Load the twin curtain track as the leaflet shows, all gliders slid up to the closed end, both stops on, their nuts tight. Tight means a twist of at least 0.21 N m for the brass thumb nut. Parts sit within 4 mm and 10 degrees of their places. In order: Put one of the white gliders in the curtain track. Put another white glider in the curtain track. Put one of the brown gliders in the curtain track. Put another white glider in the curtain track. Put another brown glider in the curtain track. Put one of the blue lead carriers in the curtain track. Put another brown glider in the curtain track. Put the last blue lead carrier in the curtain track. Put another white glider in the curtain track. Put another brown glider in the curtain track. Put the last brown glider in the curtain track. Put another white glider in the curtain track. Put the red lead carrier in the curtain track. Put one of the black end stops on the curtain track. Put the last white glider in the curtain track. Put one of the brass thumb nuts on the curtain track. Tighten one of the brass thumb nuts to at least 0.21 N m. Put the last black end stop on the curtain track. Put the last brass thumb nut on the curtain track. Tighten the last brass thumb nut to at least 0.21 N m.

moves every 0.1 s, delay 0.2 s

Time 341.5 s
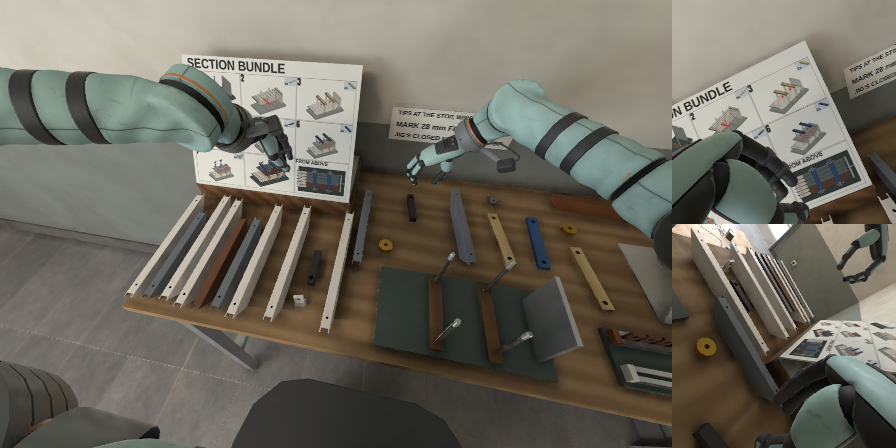C552 R549607362501599515400500507030t513518604i517561606m504561605e592560288 L477579348535593506502505400016t513475604i517447605m503447605e392528297 E512546

R500525507
R501522504
R500517502
R500511500
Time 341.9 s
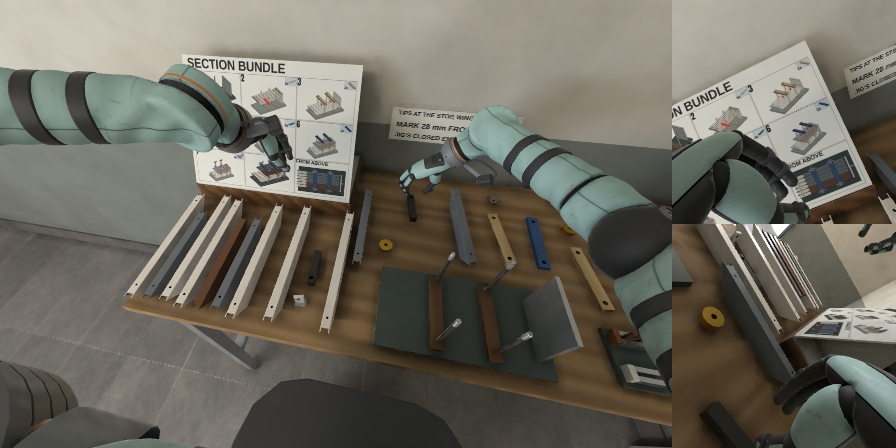C552 R549619367502599516400501507030t513518604i517561606m504561605e583566290 L477579348535593506502505400016t513475604i517447605m503447605e392528297 E512546

R500504499
R500500499
hold
hold
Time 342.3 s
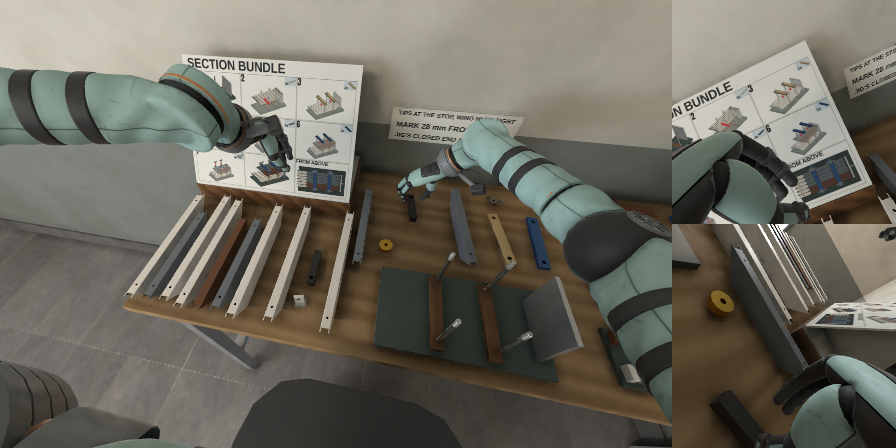C552 R549624368502599516400501507030t513518604i517561606m504561605e580568291 L477579348535593506502505400016t513475604i517447605m503447605e392528297 E512546

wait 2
R500498497
hold
R501498497
hold
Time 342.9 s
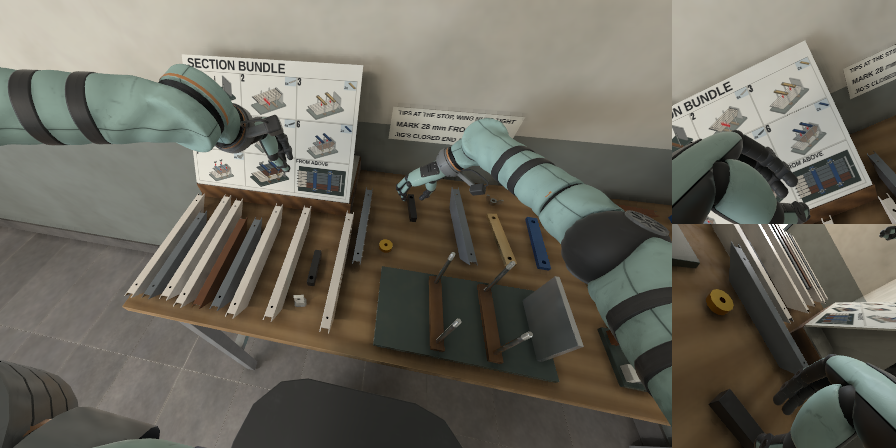C552 R549624368502599516400501507030t513518604i517561606m504561605e580568291 L477579348535593506502505400016t513475604i517447605m503447605e392528297 E512546

hold
hold
R500499498
R500501499
R501502499
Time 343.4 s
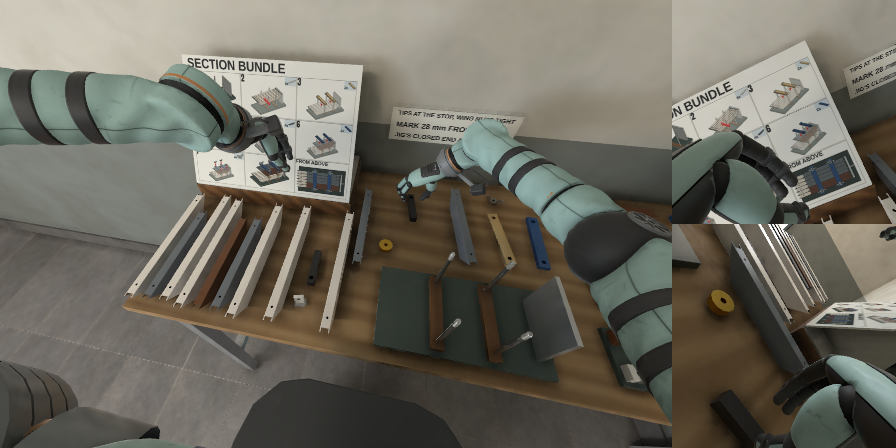C552 R549624368502599516400501507030t513518604i517561606m504561605e581568291 L477579348535593506502505400016t513475604i517447605m503447605e392528297 E512546

R502503499
R501503499
R501503500
R502503499
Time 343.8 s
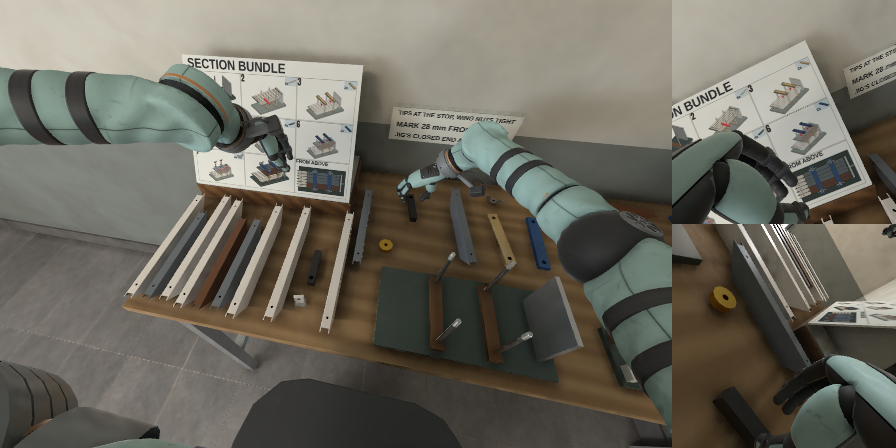C552 R549626368502599516400501507030t513518604i517561606m504561605e578569291 L477579348535593506502505400016t513475604i517447605m503447605e392528297 E512546

R501504498
R501504499
R501503499
R501503498
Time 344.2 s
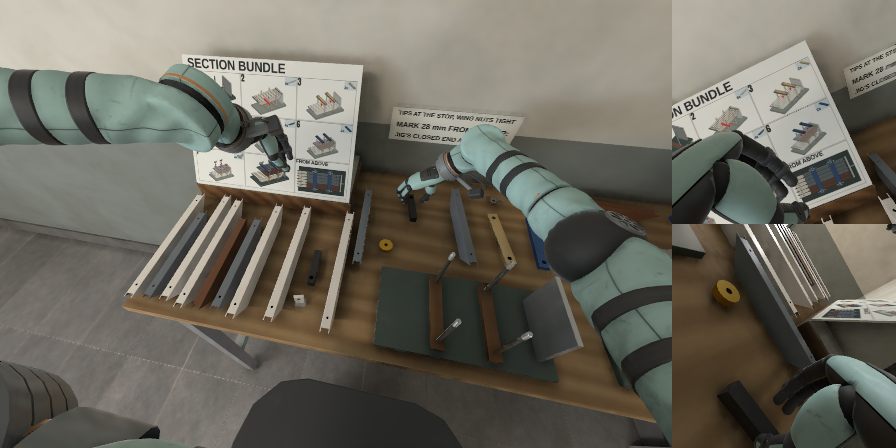C552 R550628369502599516400501507030t513518604i517561606m504561605e574569292 L477579348535593506502505400016t513475604i517447605m503447605e392528297 E512546

R500503497
R500503496e480498503
R500503496
R500502495501500500500
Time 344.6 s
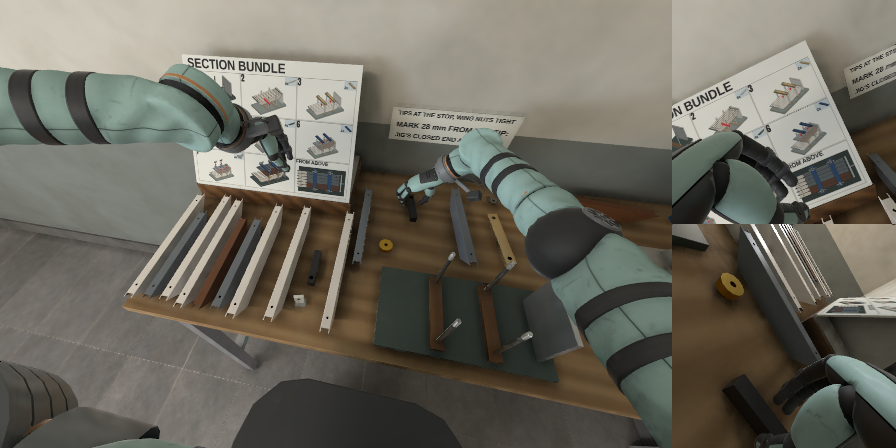C552 R550631370502599516400501507030t513518604i517561606m504561605e570569293 L477579348535593506502505400016t513475604i517447605m503447605e392528297 E512546

Re506504499
R501499496500500500500
hold
hold
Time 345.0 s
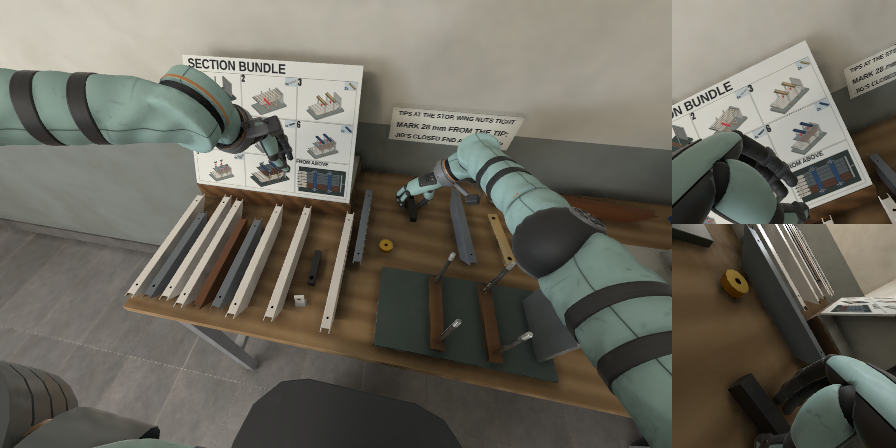C552 R550633369502599517400501507030t513518604i517561606m504561605e567569293 L477579348535593506502505400016t513475604i517447605m503447605e392528297 E512546

R500497496t500501501i500497500m500498500
Rt500507501i500493500m500492500
Rt500511500m500489500
Rt500506500i500493500m500494500
Rt500502499i500497499m500499499
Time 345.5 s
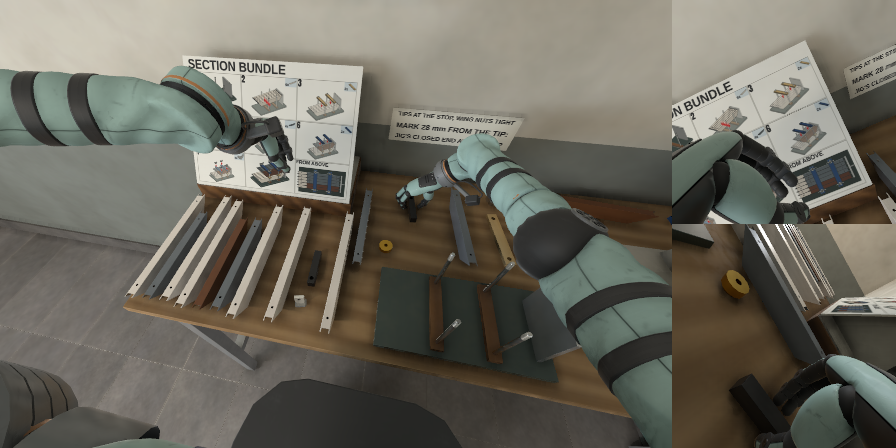C552 R550633369502599516400501507022t513522605i517557606m504556606e567569293 L477579348535593505502505400016t513475604i517447605m503447605e392528297 E512546

Rt500505499i500495499m500499499
Rt501510497i500494498m500497499
Rt501512497i500493498m500496499
hold
